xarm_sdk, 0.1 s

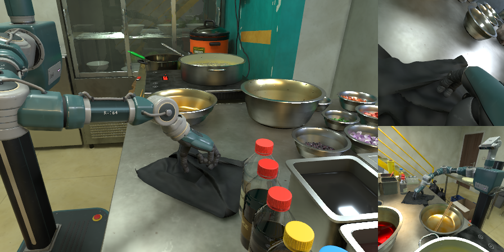R 575 -339 815, 1 0 -100, 98 21 1, 55, tips 15 12 124, 24 82 125, 6 82 125, -10 40 66, -22 39 60. Camera 474 -988 1253, 10 90 -43, 99 -12 0
arm.set_servo_cartesian([574.8, -338.9, 815.0, 179.7, 0.2, 102.0])
arm.set_gripper_position(486)
arm.move_thumb(15.0, 12.2, 124.4)
arm.move_index(23.5, 81.9, 125.5)
arm.move_middle(6.3, 82.2, 125.2)
arm.move_ring(-9.9, 40.0, 66.2)
arm.move_little(-21.5, 39.0, 59.7)

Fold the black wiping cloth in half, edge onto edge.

arm.set_servo_cartesian([570.7, -339.4, 814.3, 179.8, 0.2, 102.0])
arm.set_gripper_position(571)
arm.move_thumb(15.0, 5.2, 124.4)
arm.move_index(23.5, 86.0, 125.5)
arm.move_middle(6.3, 87.2, 125.2)
arm.move_ring(-9.9, 40.0, 66.6)
arm.move_little(-21.3, 39.1, 59.8)
